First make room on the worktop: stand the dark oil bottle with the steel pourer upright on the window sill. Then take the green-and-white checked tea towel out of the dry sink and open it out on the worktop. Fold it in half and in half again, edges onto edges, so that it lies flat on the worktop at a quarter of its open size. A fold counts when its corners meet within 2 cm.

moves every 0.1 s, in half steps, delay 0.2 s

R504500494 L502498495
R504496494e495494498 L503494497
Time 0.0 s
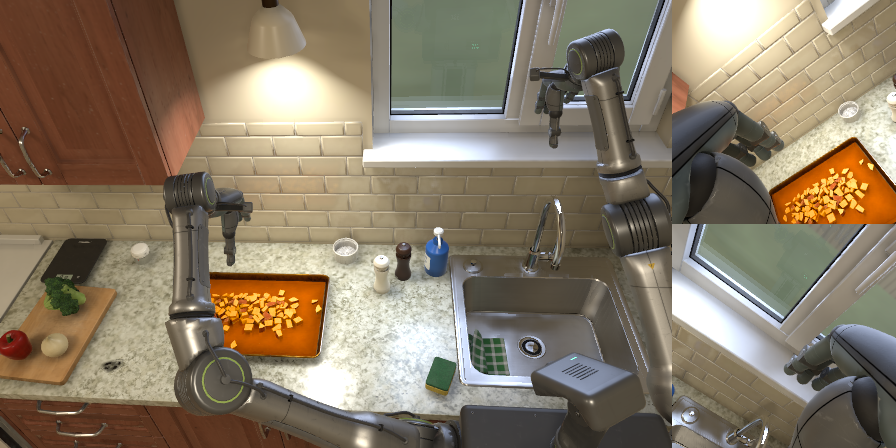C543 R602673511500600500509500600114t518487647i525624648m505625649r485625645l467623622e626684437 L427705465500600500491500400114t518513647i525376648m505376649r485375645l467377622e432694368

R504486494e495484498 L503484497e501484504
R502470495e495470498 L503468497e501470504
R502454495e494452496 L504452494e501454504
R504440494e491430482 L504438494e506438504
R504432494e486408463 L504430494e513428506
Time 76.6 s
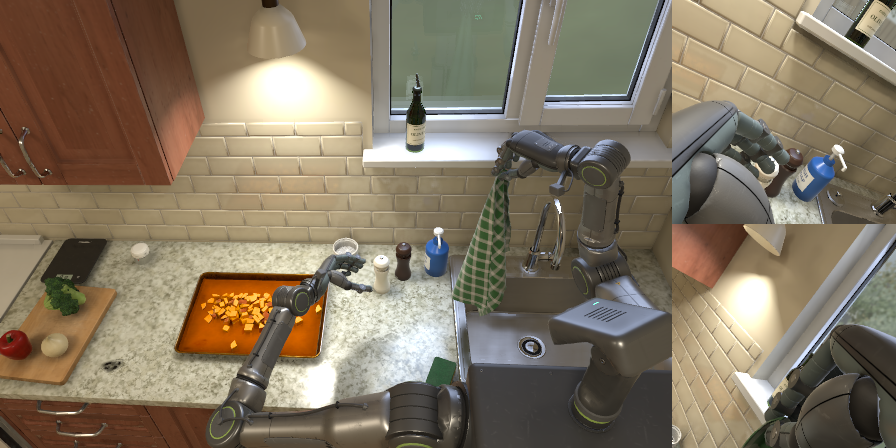C543 R578699503466585541446447565000t517545649i526561650m504558650r485558644l467560630e635747462 L495782501588544515517500401080t518493648i525396649m505395649r485395645l468394630e424777388

hold
hold
hold
hold
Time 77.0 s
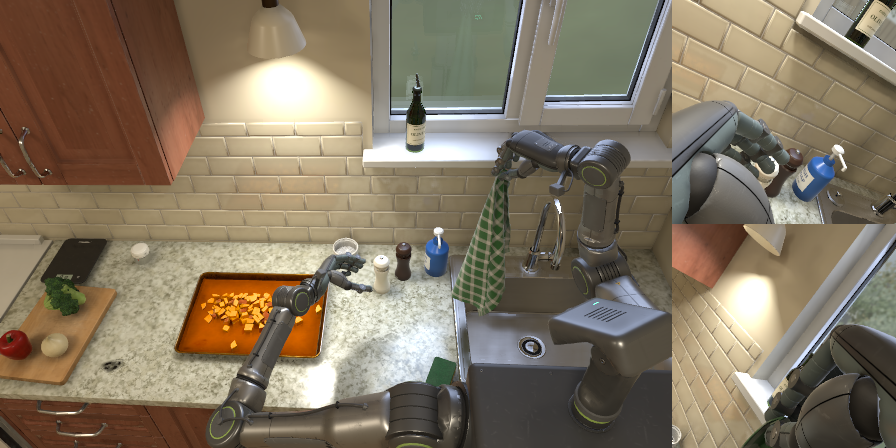C543 R578699503466585541446447565000t517545649i526561650m504558650r485558644l467560630e635747462 L495782501588544515517500401080t518493648i525396649m505395649r485395645l468394630e424777388

hold
hold
hold
hold
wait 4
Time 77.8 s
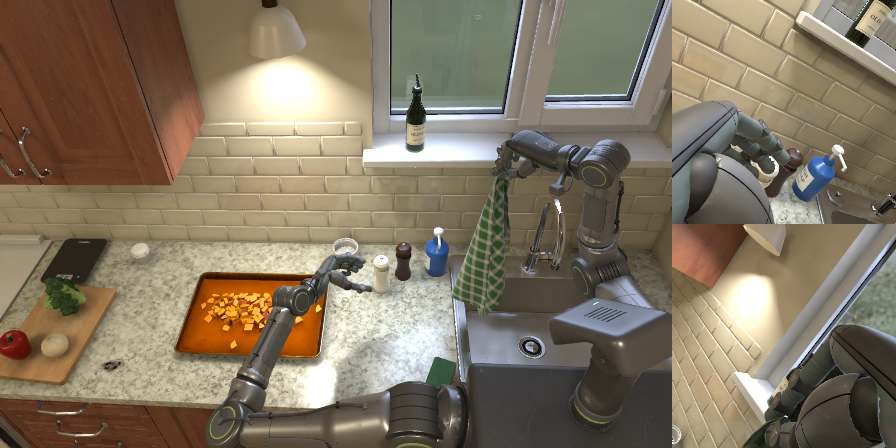C543 R578699503466585541446447565000t517545649i526561650m504558650r485558644l467560630e635747462 L495782501588544515517500401080t518493648i525396649m505395649r485395645l468394630e424777388

hold
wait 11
R504492499497502503500 L506494498t500499500i500501500m500502500r500502500l500501500
R505488502494506507500 L509492496500498500500t500495500i500505500m500506500r500506500l500504500
R508480510490510512500 L514488497t500492500i500508500m500509500r500509500l500507500
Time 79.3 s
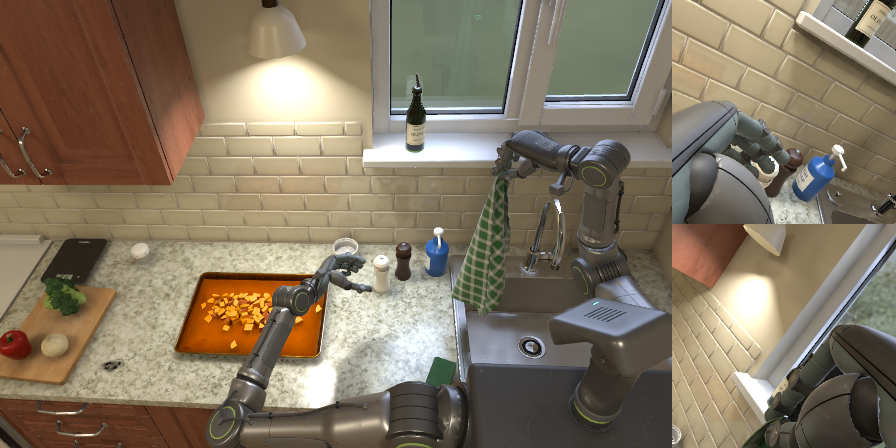C543 R578699503466585541446447565000t517545649i526561650m504558650r485558644l467560630e635747462 L495782501588544515517500401080t518493648i525396649m505396649r485395645l468395630e424777388

R512472515485514516500 L516486498501496502500t500490500i500510500m500510500r500510500l499506499
R513466518480516520500 L521482498501496502500t500490500i500510500m500505500r500505500
R515462522476518522500 L523480500501494502500t500497500i500505500m500506500r500505500l499500499
R516462524477520524500 L528476500500494500500t500497500i500503500r500504500l500502500
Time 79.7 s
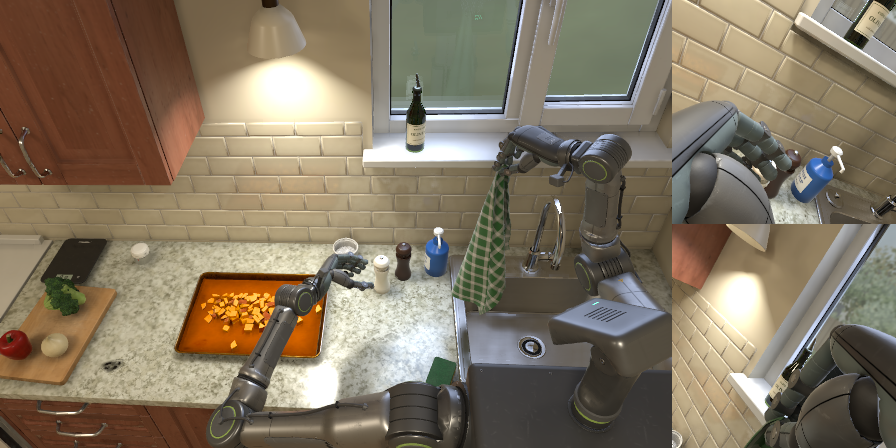C543 R579695506462585537455448573000t517545649i526561650m504558650r485558644l467560630e637743464 L497780502588544517519500402058t518483648i525407649m505406649r485406645l467404630e424777389

R516460524477522524500 L530474499498492501500t500500499m500501500l500503500
R516460524478522526500 L536472499499492503500t500493499i500505499m500501499
R513460523478522526500 L538470498499490503500t500499500i500501500m500501500l500499500
R515462522478522526500 L542466499501490502500t500498500i500501500m500502500l500501500
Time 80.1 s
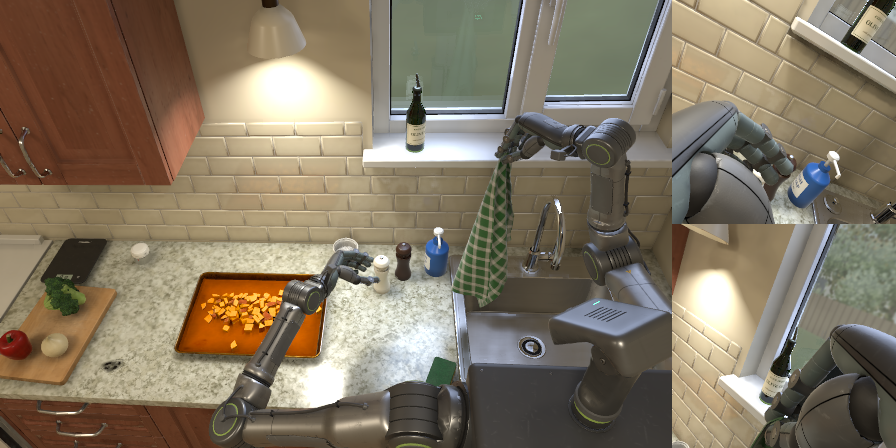C543 R580689510454584529471454584000t517545649i526561650m504558650r485558644l467560630e640736465 L502777502587545520523499403051t518479648i525411649m505409649r485409645l467407630e425778391

R513462523478522526500 L545464500501490502500t500501500i500498500m500501500l500501500
R512462521480524527500 L548464501501490502500m500499500
R512464519483524528500 L548466501499490503500m500499500
R509466518485524529500 L549468500499490503500
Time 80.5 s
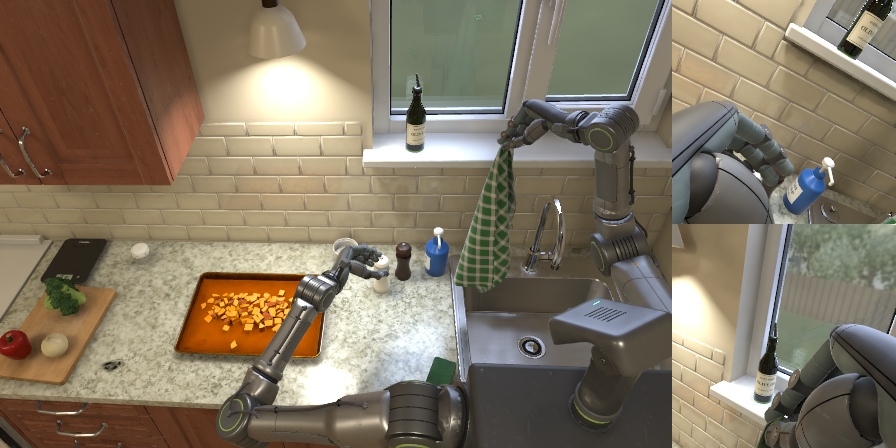C543 R582683514445580525488463592000t517545649i526561650m504558650r485558644l467560630e642730466 L508771503585546525528500404050t518478648i525411649m505411649r485410645l467407630e428781396

R509466518487526528500 L549468500501490502500
R506468517487526528500 L550468502501490502500
R506468515490528530500 L550470502501490502500
R505470513492528529500 L551472504499488503500
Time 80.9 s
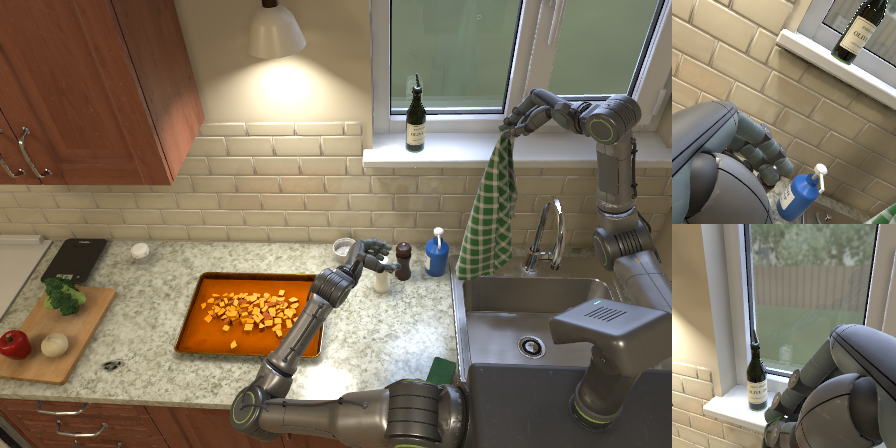C543 R582677518436572527507471595000t517545649i526561650m504558650r485558644l467560630e642727466 L516767504583547530534500406050t518478648i525410649m505410649r485410645l467407630e435786404

R504472511494528530500 L553474503499490503500
R502472512496528529500 L553476505499490503500
R502474510496528529500 L555476503499490503500
R499474509498530529500 L553478503499490503500
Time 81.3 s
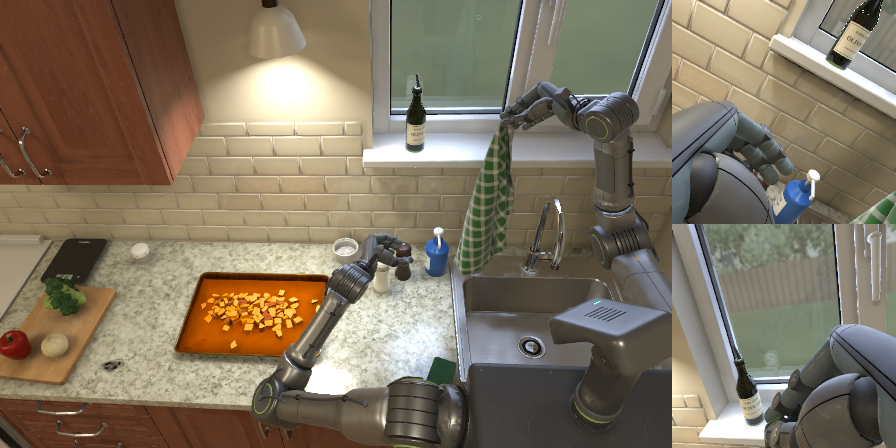C543 R582672521430562535527478594000t517545649i526561650m504558650r485558644l467560630e640726466 L524763505580548535540500408050t518478648i525410649m505410649r485410645l467407630e446793414

R499476509498530529500 L550478502501490502500
R498476507500530528500 L544482504501492502500
R498476507500530528500 L540484504501492502500
R498476507500530528500 L537484503499494503500
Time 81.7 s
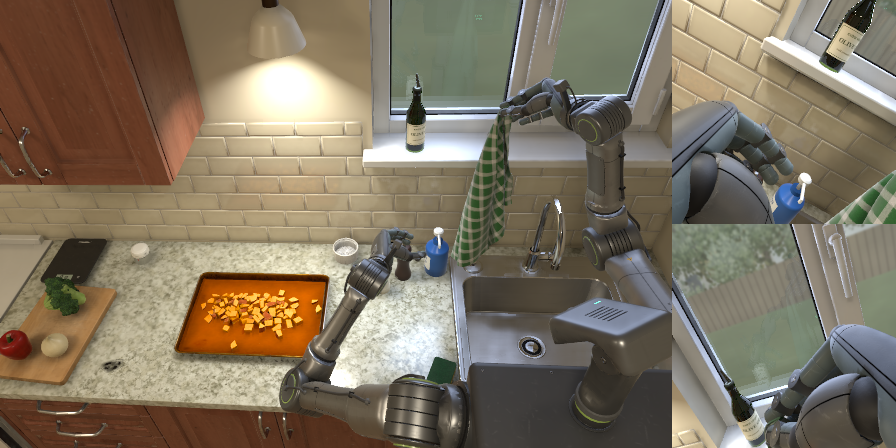C543 R582668524427551546545485588000t517545649i526561650m504558650r485558644l467560630e635726465 L532760506578549539545500411050t518478648i525410649m505410649r485410645l467407630e460799423

R497476508499530526500 L532486501498494501500
R497478508499528526500 L528488500
R496480506500524523500 L523490500500496500500
R499484503501520519500 L519492499
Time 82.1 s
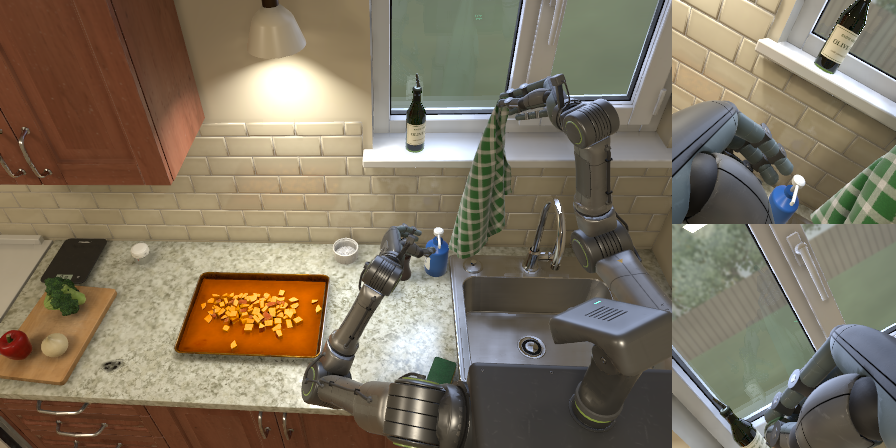C543 R581664526429540558561494579000t517545649i526561650m504558650r485558644l467560630e628726464 L537758507576550542548500412050t518478648i525410649m505410649r485410645l467407630e471802429

R501488502501514513500 L515494499501498502500
L510496498501498502500
R504496499499504503500
hold
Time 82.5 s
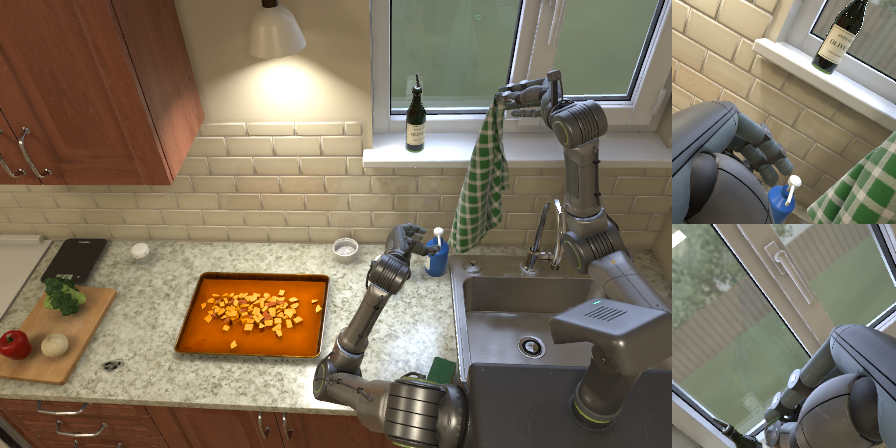C543 R581662527431534564568499573000t517545649i526561650m504558650r485558644l467560630e625725464 L539757507575550543550500413050t518478648i525410649m505410649r485410645l467407630e477803431

L503496497
R500496496
hold
hold
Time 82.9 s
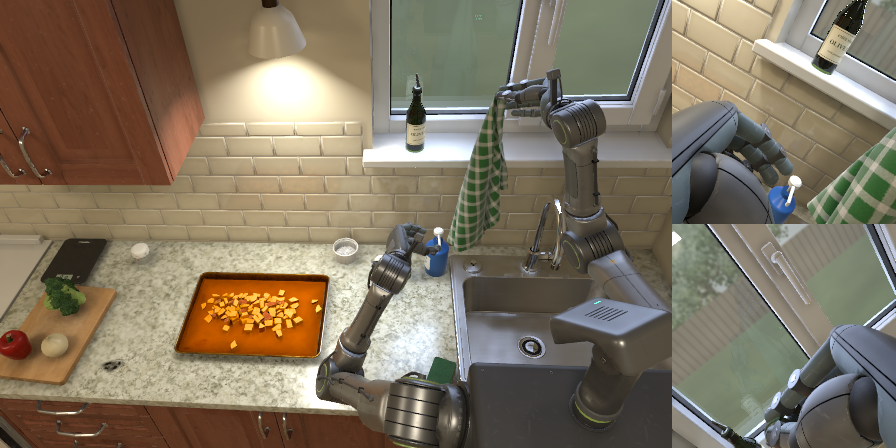C543 R581662528432534565569500573000t517545649i526561650m504558650r485558644l467560630e624725464 L539757507575550543550500413050t518478648i525410649m505410649r485410645l467407630e477803431

hold
hold
hold
hold
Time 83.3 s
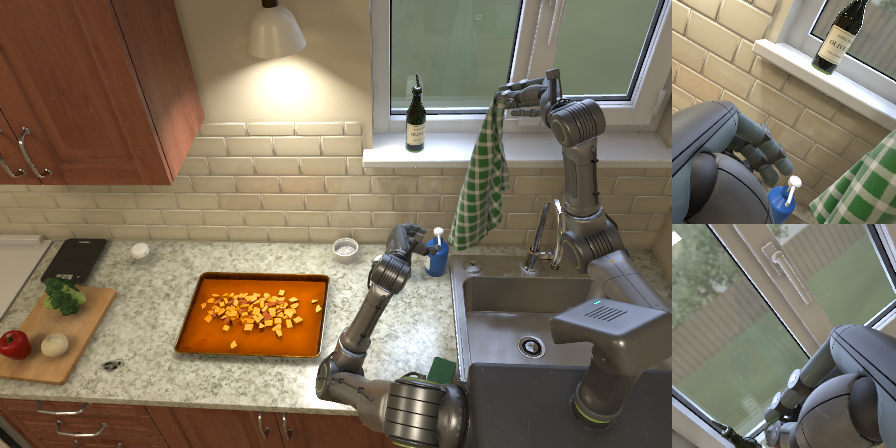C543 R581662528432534564569500573000t517545649i526561650m504558650r485558644l467560630e624725464 L539757507575550543550500413050t518478648i525410649m505410649r485410645l467407630e477803431

hold
hold
hold
hold
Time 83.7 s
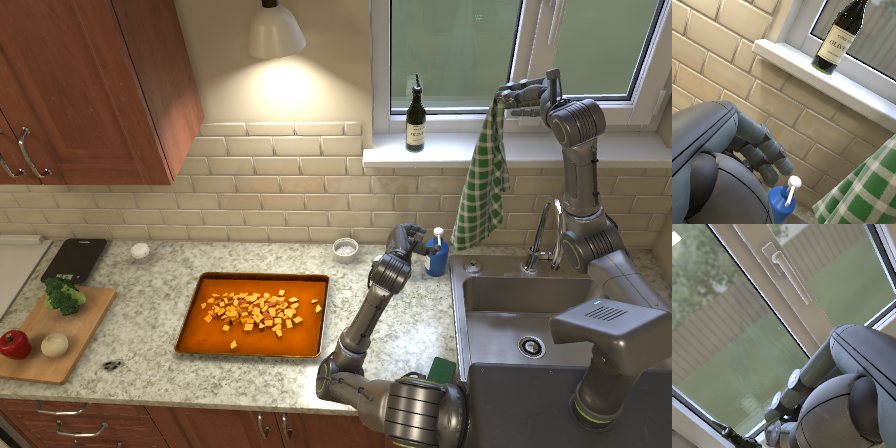C543 R581662528432534564569500573000t517545649i526561650m504558650r485558644l467560630e624725464 L539757507575550543550500413050t518478648i525410649m505410649r485410645l467407630e477803431

hold
hold
hold
hold
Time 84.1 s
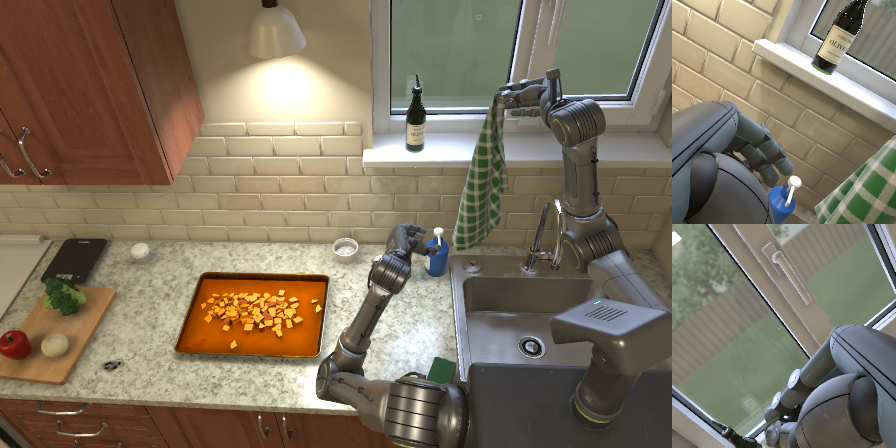C543 R581662528432534564569500573000t517545649i526561650m504558650r485558644l467560630e624725464 L539757507575550543550500413050t518478648i525410649m505410649r485410645l467407630e477803431

hold
hold
hold
hold
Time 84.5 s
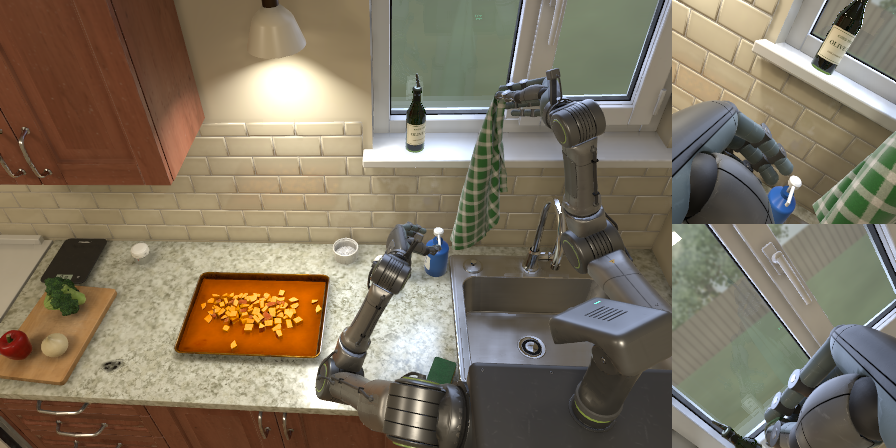C543 R581662528432534564569500573000t517545649i526561650m504558650r485558644l467560630e624725464 L539757507575550543550500413050t518478648i525410649m505410649r485410645l467407630e477803431

hold
hold
hold
hold
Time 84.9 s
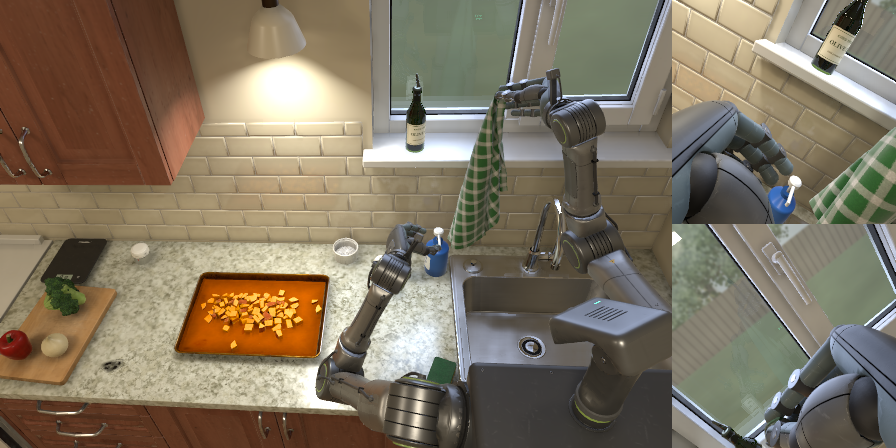C543 R581662528432534564569500573000t517545649i526561650m504558650r485558644l467560630e624725464 L539757507575550543550500413050t518478648i525410649m505410649r485410645l467407630e477803431

hold
hold
hold
hold
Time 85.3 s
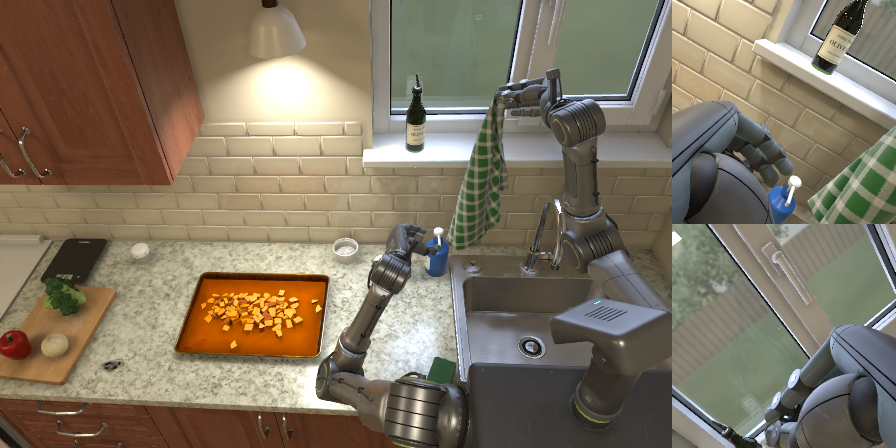C543 R581662528432534564569500573000t517545649i526561650m504558650r485558644l467560630e624725464 L539757507575550543550500413050t518478648i525410649m505410649r485410645l467407630e477803431

hold
hold
hold
hold
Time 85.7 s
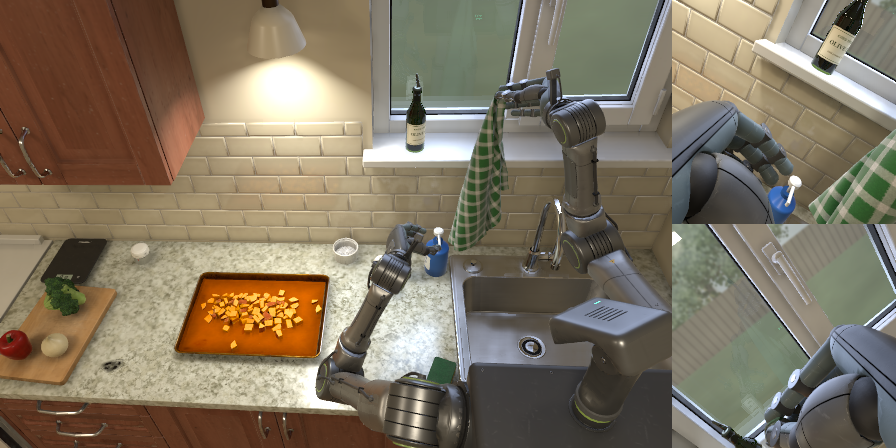C543 R581662528432534564569500573000t517545649i526561650m504558650r485558644l467560630e624725464 L539757507575550543550500413050t518478648i525410649m505410649r485410645l467407630e477803431

hold
hold
hold
hold
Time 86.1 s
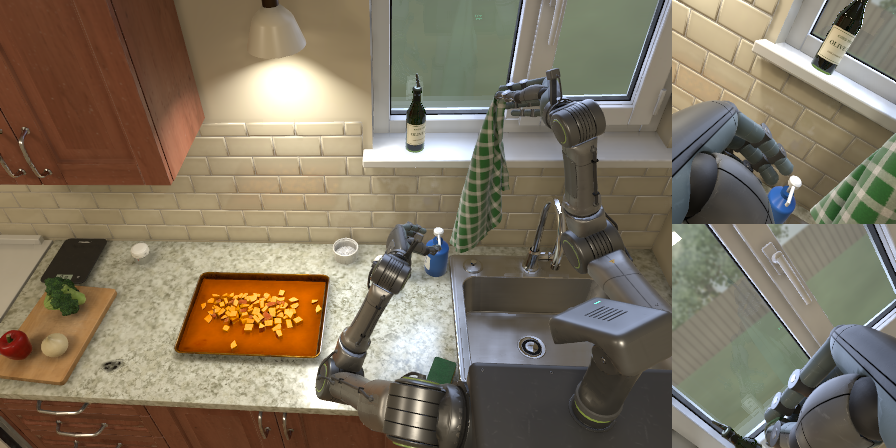C543 R581662528432534564569500573000t517545649i526561650m504558650r485558644l467560630e624725464 L539757507575550543550500413050t518478648i525410649m505410649r485410645l467407630e477803431

hold
R501494491 L496500501500504500500
R498492488 L492504507501510502500
R495488482 L480510516499518503500
R493486481 L473514525500526504500
R493486481 L470518533500534504500
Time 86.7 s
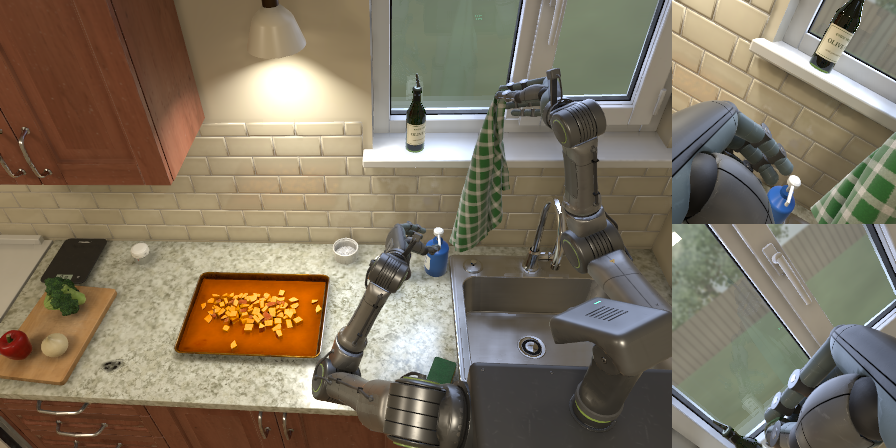C543 R580661527431534564569500573000t517545649i526561650m504558650r485558644l467560630e624724464 L538758509576551540546501411050t518478648i525410649m505410649r485410645l467407630e472802430

R493486481 L473520540500538504500
R495488482 L482520548500540504500
R495486482 L491518555500542504500
R497486482 L501514559500542504500
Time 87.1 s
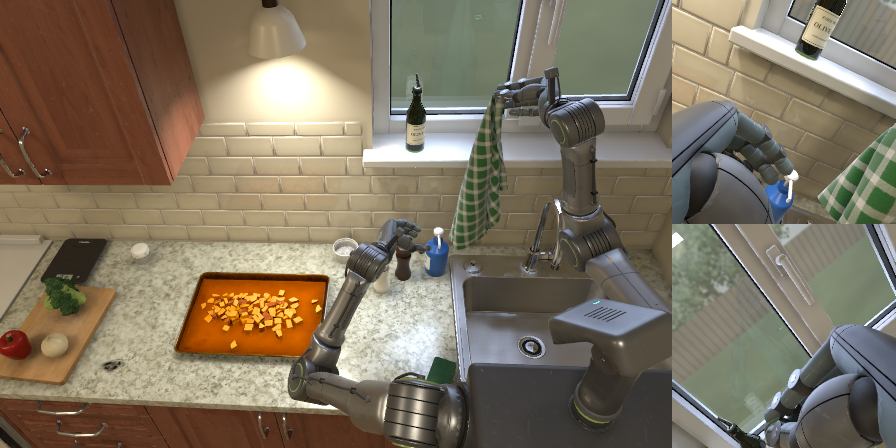C543 R578659524432534565569500573000t517545649i526561650m504558650r485558644l467560630e622722463 L534762515581553523526501404050t518478648i525410649m505410649r485410645l467407630e460795428

R495486482 L509514563500542506500
R495486481 L515512563500542506500
R495486481 L519512561500542506500
R495484481 L521510556500538506500
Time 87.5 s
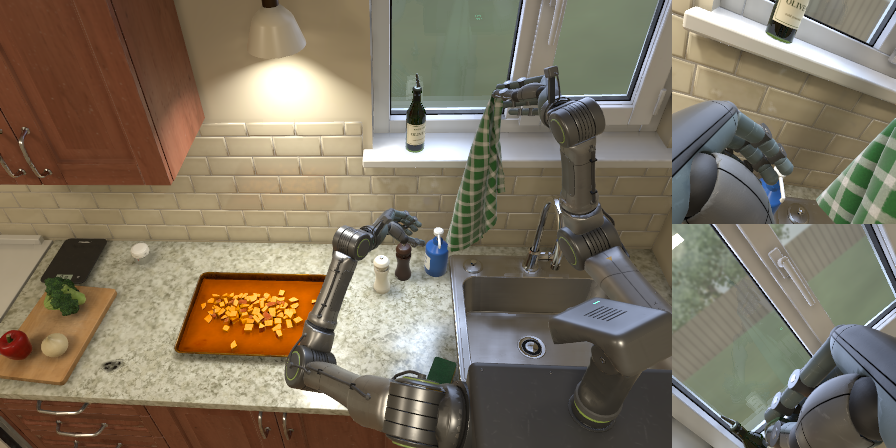C543 R577657522432534565569500573000t517545649i526561650m504558650r485558644l467560630e621720463 L535765524583556502502501400050t518478648i525410649m505410649r485410645l467407630e462789435

R495486481 L520508548500532504500
R495486481 L518504536500524504500
R495488482 L513502523501518502500
R497490486
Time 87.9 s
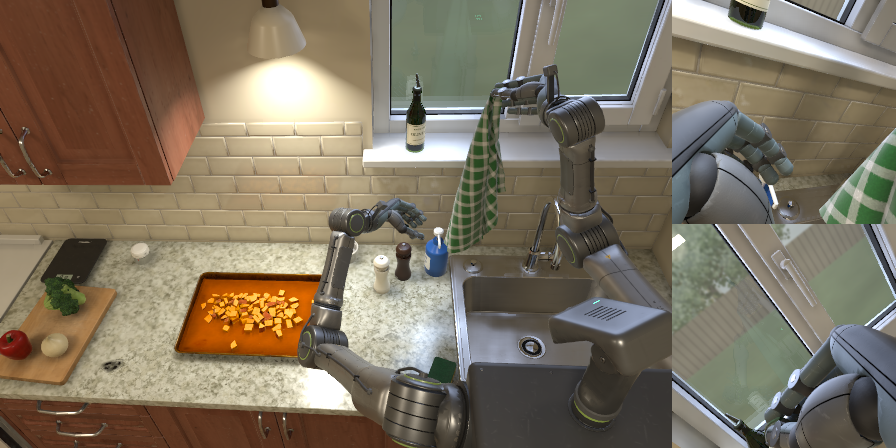C543 R576655519432534565569500573000t517545649i526561650m504558650r485558644l467560630e619718463 L538767532580558485482500402050t518478648i525410649m505410649r485410645l467407630e470784445

L503498503
R500496494 L502498499501500502500
hold
hold
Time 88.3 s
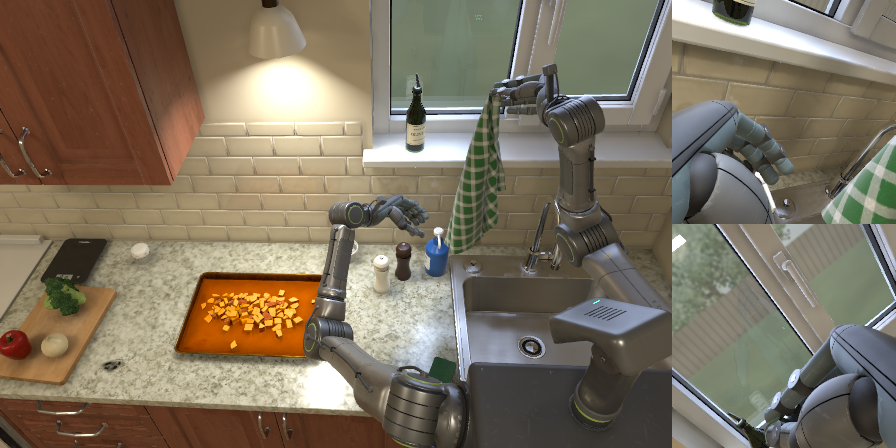C543 R575654518432534565569500573000t517545649i526561650m504558650r485558644l467560630e619717462 L538767534579558481477500403050t518478648i525410649m505410649r485410645l467407630e471782448

hold
hold
hold
hold
hold
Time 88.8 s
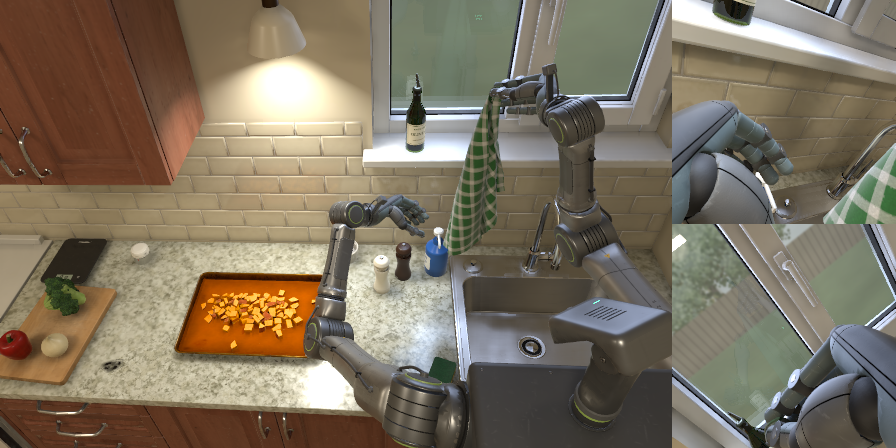C543 R575654518432534564569500573000t517545649i526561650m504558650r485558644l467560630e619717462 L538767534579559482477500403050t518478648i525410649m505410649r485410645l467407630e472782448

hold
hold
hold
hold
hold
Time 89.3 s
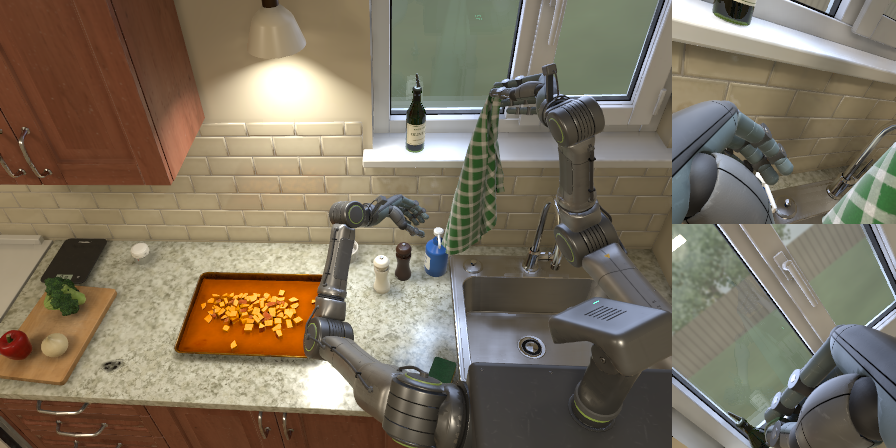C543 R575654518432534564569500573000t517545649i526561650m504558650r485558644l467560630e619717462 L538767534579559482477500403050t518478648i525410649m505410649r485410645l467407630e472782448

hold
hold
hold
hold
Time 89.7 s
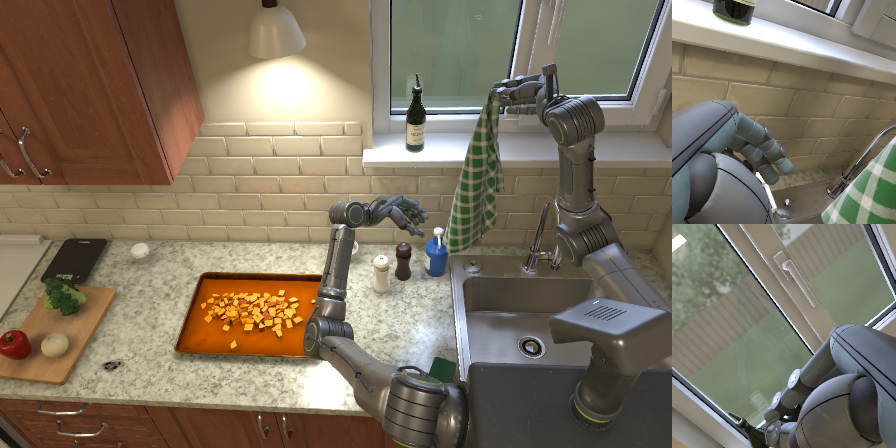C543 R575654518432534564569500573000t517545649i526561650m504558650r485558644l467560630e619717462 L538767534579559482477500403050t518478648i525410649m505410649r485410645l467407630e472782448

hold
hold
hold
hold
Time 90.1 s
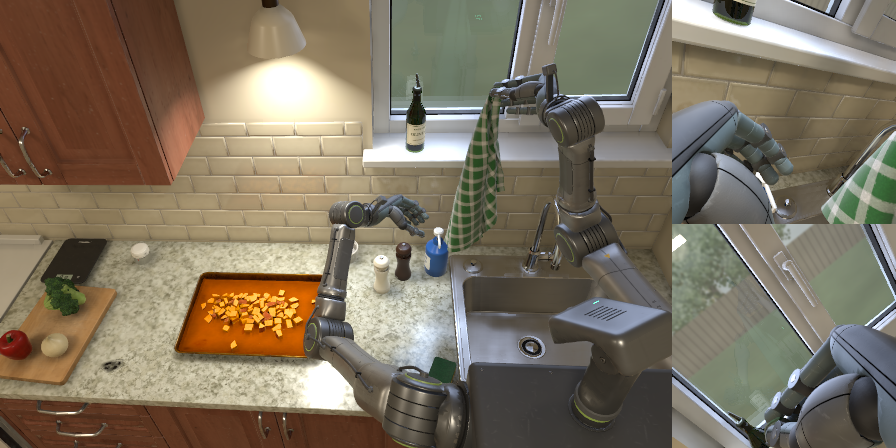C543 R575654518432534564569500573000t517545649i526561650m504558650r485558644l467560630e619717462 L538767534579559482477500403050t518478648i525410649m505410649r485410645l467407630e472782448

L505498496
L516504498
L531510497
L551520498
L568526498
L574528498
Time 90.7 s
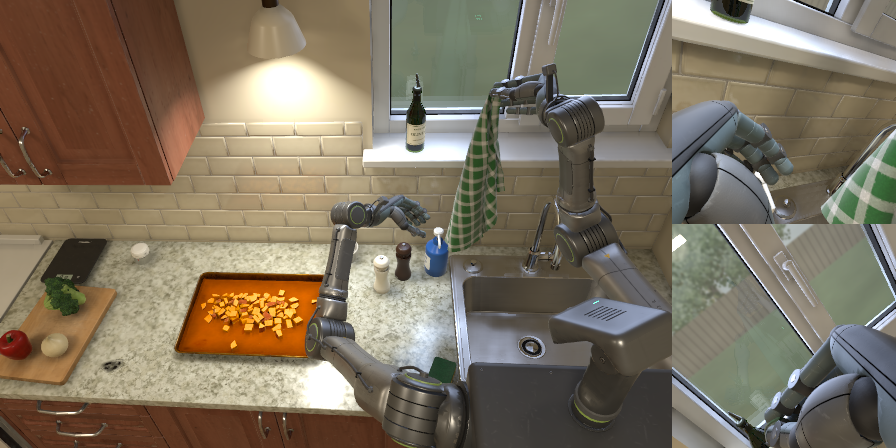C543 R574654518432534565569500573000t517545649i526561650m504558650r485558644l467560630e619717462 L541769534579559482477500403050t518478648i525410649m505410649r485410645l467407630e475784448

L573528496
L568526493
L563524491
L557520491
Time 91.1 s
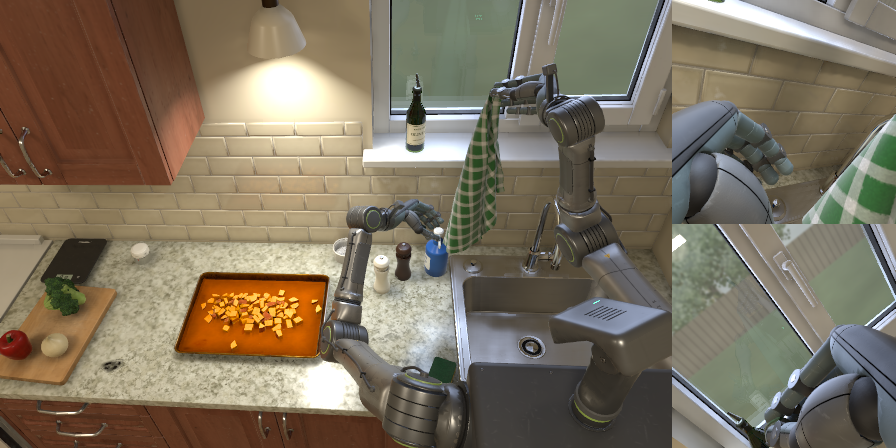C543 R575654518432534565569500573000t517545649i526561650m504558650r485558644l467560630e619717462 L552774534579559481477500403050t518478648i525410649m505410649r485410645l467407630e484789449

L547514493
L530508495
hold
hold
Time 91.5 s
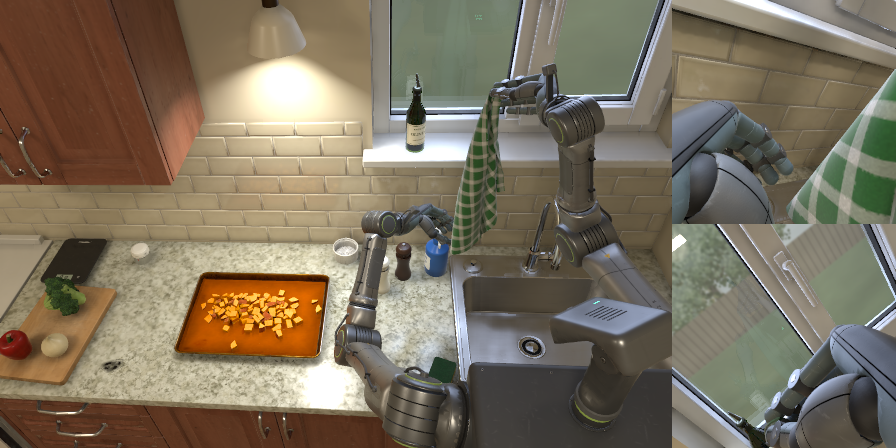C543 R575654518432534564569500573000t517545649i526561650m504558650r485558644l467560630e619717462 L561777533579559482477500403050t518478648i525410649m505410649r485410645l467407630e491793448

hold
hold
hold
L503498497
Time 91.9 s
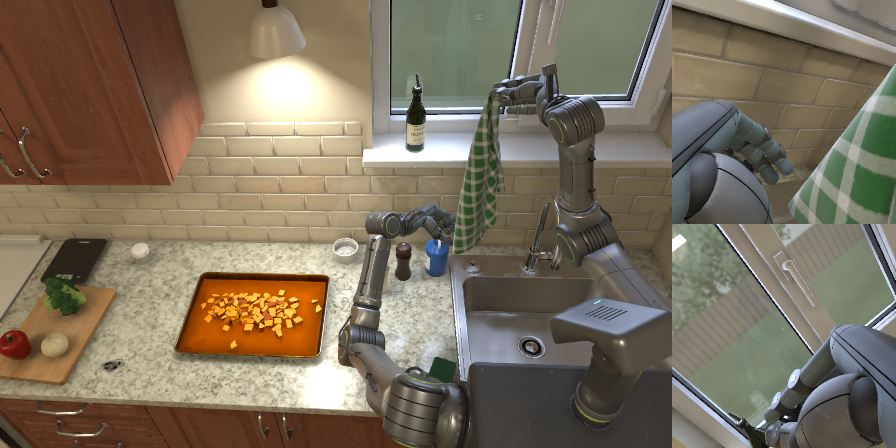C543 R575654518432534564569500573000t517545649i526561650m504558650r485558644l467560630e618717462 L562778533579559482477500403050t518478648i525410649m505410649r485410645l467407630e492793448

Lt500498500i500502500m500503500r500503500l500501500
Lt500496500i500504500m500505500r500505500l500504500
Li500504500m500505500r500505500
Lt500496500i500504500m500505500r500505500l500504500
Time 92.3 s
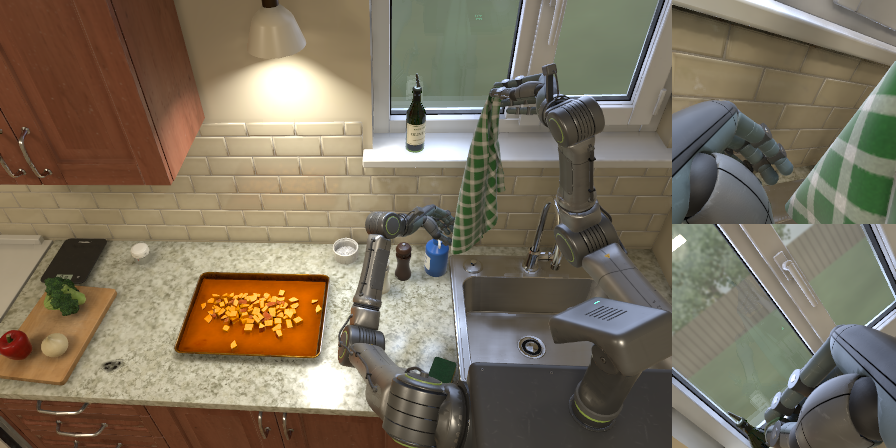C543 R575654518431534564569500573000t517545649i526561650m504558650r485558644l467560630e619717462 L562778533579559482477500403048t518477648i525411649m505412649r485411645l467408630e492793448

Lt500497500i500504500m500505500r500505500l500504500
Lt500497500i500504500m500505500r500505500l500504500
Lt500497500i500504500m500505500r500505500l500505500
Lt500497500i500504500m500505500r500505500l500505500
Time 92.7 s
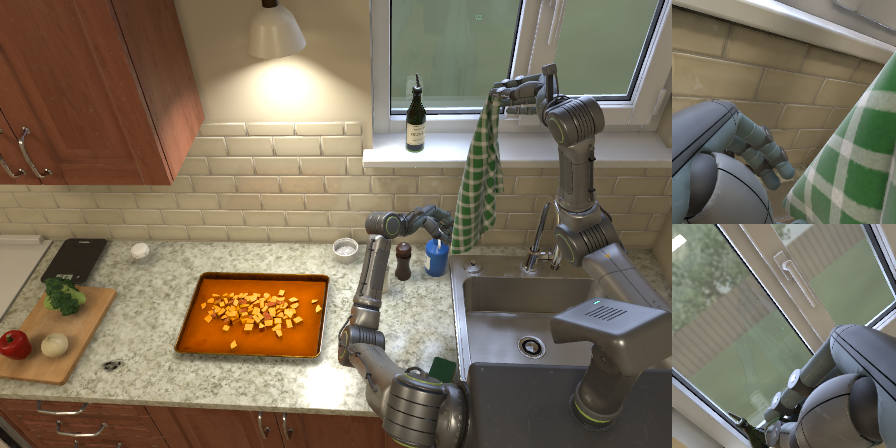C543 R575654518432534564569500573000t517545649i526561650m504558650r485558644l467560630e619717462 L562778533579559482477500403037t518473648i525417649m505419649r485418645l467414630e492793448

Lt499496500i500504500m500505500r500505500l500505500
Lt499496500i500504500m500505500r500505500l500506500
Lt500496500i500504500m500505500r500505500l500506500
Lt500496500i500504500m500505500r500505500l500506500
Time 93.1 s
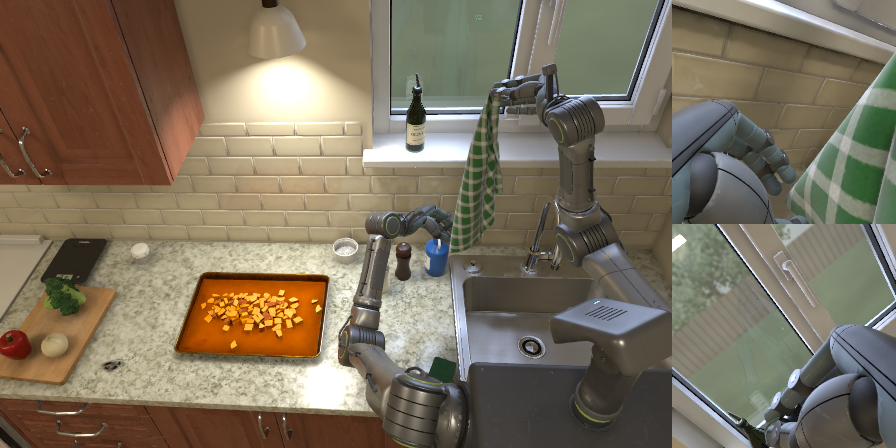C543 R575654518432534564569500573000t517545649i526561650m504558650r485558644l467560630e619717462 L562778533579559482477500403028t518469648i525422649m505425649r485424645l467420630e492793448

Lt500496500i500504500m500505500r500505500l501506500
Lt500496500i500504500m500505500r500505500l501506500
Lt500496500i500504500m500505500r500505500l500506500
Lt500496500i500505500m500505500r500505500l500506500
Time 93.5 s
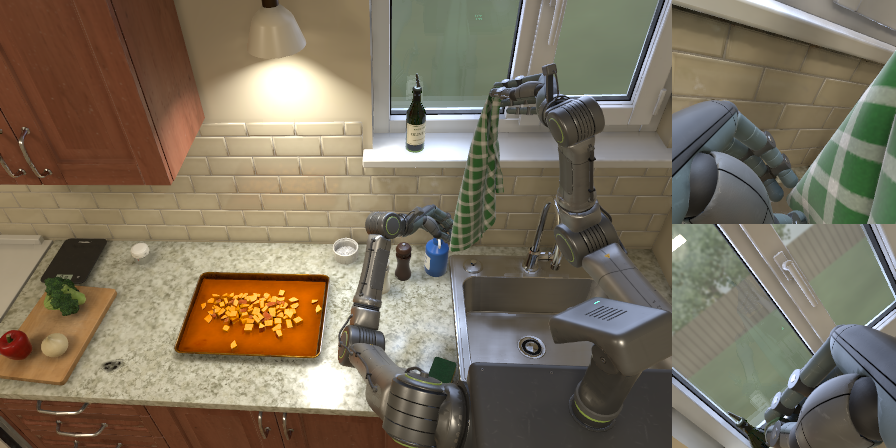C543 R575654518432534564569500573000t517545649i526561650m504558650r485558644l467560630e619717462 L562778533579559482477500403017t518464648i525427649m505431649r485431645l467428630e492793448

Lt500496500i500505500m500506500r500505500l500506500
Lt500495500i500505500m500506500r500505500l500506500
Lt500495500i500505500m500506500r500505500l500506499
Lt500495500i500505500r500505500
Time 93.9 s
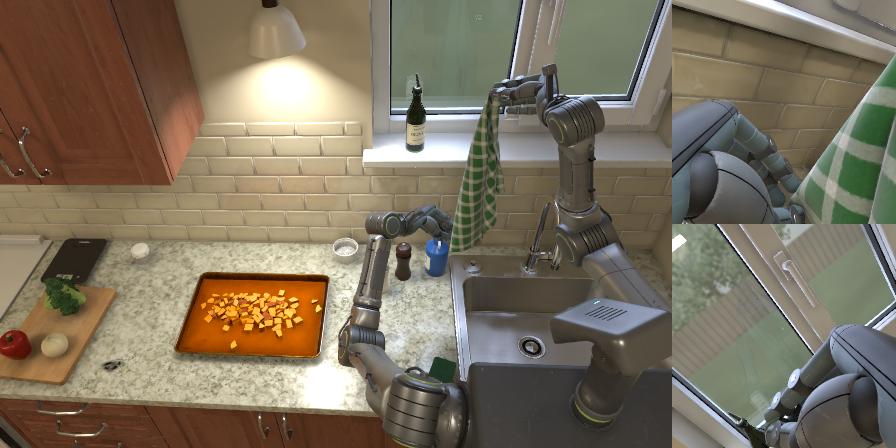C543 R575654518432534564569500573000t517545649i526561650m504558650r485558644l467560630e619717462 L562778533579559482477500403006t518459648i525433649m505438650r485437645l467436630e492793448

Lt500495500i500505500
Lt500495500i500506499
Lt500495500i500506499
Lt500493500
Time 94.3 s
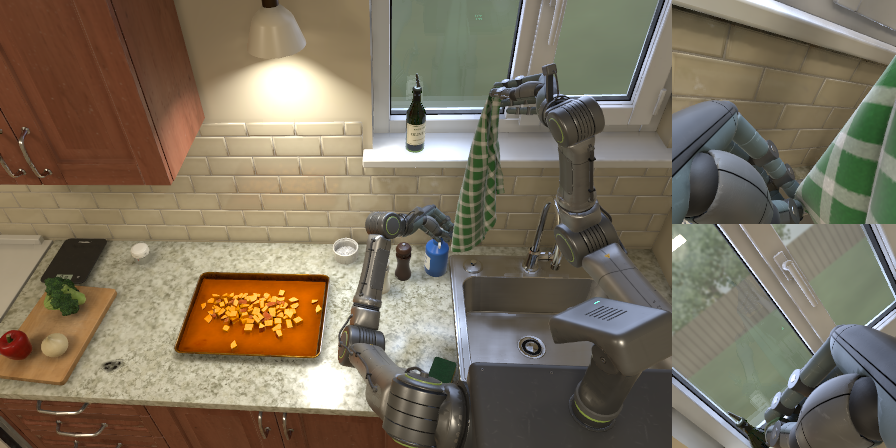C543 R575654518432534564569500573000t517545649i526561650m504558650r485558644l467560630e619717462 L562778533579559482477500403000t518454648i525438650m505443650r485443645l467441629e492793448

Lt500492499
Lt500493498m500501499
Lt501489496i499508497m500503498
Lt501487495i499510497
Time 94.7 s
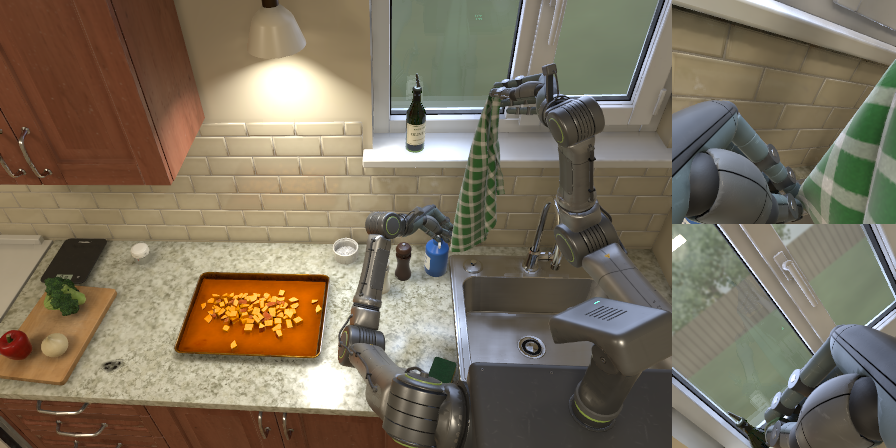C543 R575654518432534564569500573000t517545649i526561650m504558650r485558644l467560630e619717462 L562778533579559482477500403000t518452650i525438650m505442650r485443645l467441629e492793448

hold
hold
hold
hold
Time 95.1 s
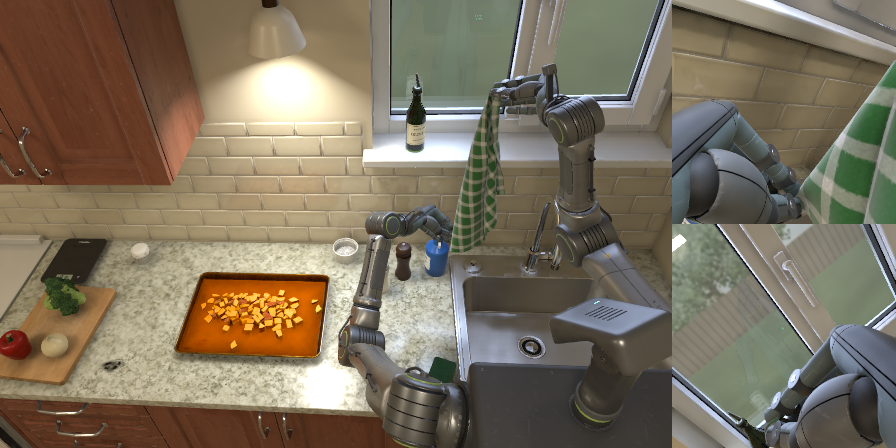C543 R575654518432534564569500573000t517545649i526561650m504558650r485558644l467560630e619717462 L562778533579559482477500403000t517452649i526438650m504443649r485443645l467441629e492793448

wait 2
R503502497501496497500 L488496492501498502500
R504508499500492496500 L472494483501496502500
R503518503500484489500 L444490470501492504500
R504524505501478485500 L423488461500488504500
R503532507501470480500 L400484450500484506500
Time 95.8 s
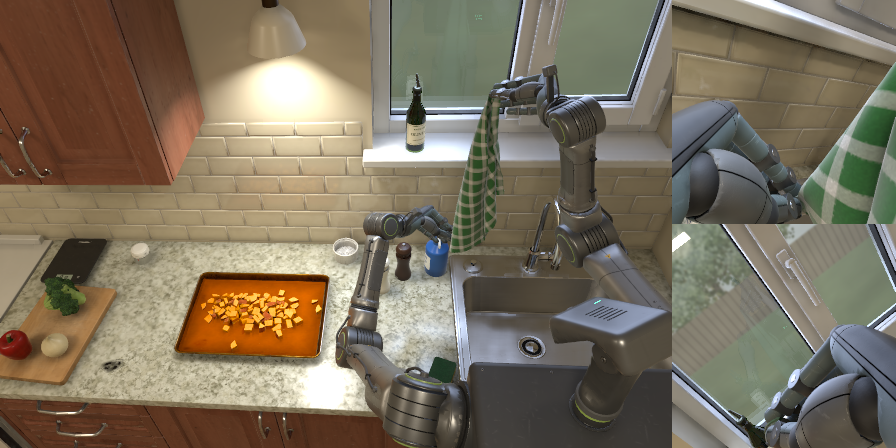C543 R575656518430536562566498575000t517545649i526561650m504558650r485558644l467560630e620718463 L558777531579560484479500402000t517452649i526438650m504443649r485443645l467441629e488794446

R503536507502466478500 L387484445500484506500
R504540509502462476500 L381484440500482506500
R504540509502462476500 L378484439500482506500
R504542509502462476500 L378484439500482506500
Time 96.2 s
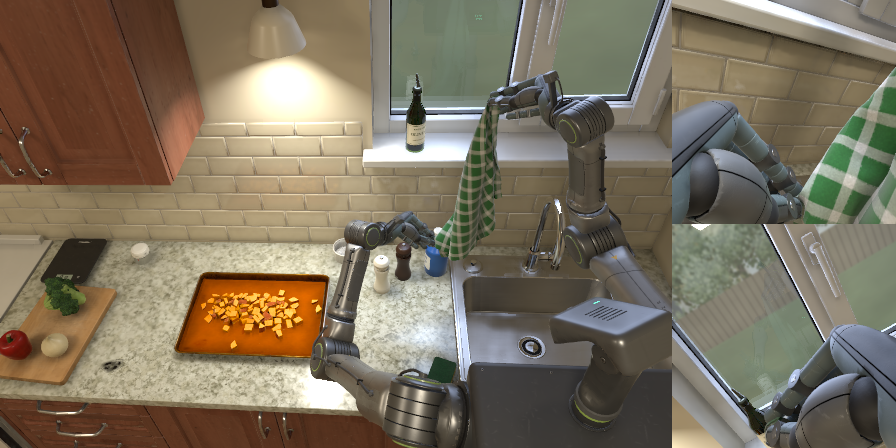C543 R574662520425544549550490586000t517545649i526561650m504558650r485558644l467560630e627722464 L540775524578563491489500401000t517452649i526438650m504443649r485443645l467441629e469793437

R502542510502462476500 L378482439500482506500
R502548510503462475500 L380482439500482506500
R501556513505462474500 L385482439499482509500
R500564511508460476500 L394484440499484509500
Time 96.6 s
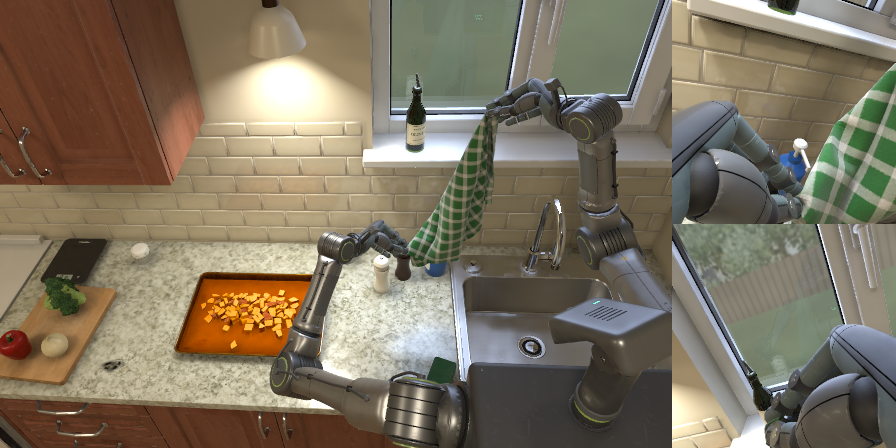C543 R574670521423555533529484594000t517545649i526561650m504558650r485558644l467560630e634725465 L519773515576566500500500400000t517452649i526438650m504443649r485443645l467441629e446786423

R499574513510460477500 L403484441499484509500
R501582513513460478500 L413484441497486508500
R499590513513462478500 L420484443495488508500
R498592511516462479500 L424484446490490508500
